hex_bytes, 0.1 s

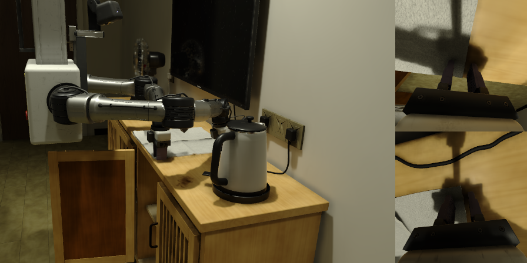R 139 486 1425, 24 97 10, 38 0 -93, 30. L -118 490 1310, 0 100 0, 37 0 -93, 30. Base. Camera 1285, 1 28 96, 100 -5 0

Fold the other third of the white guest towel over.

800800800800800800C54800800800800800800C42800800800
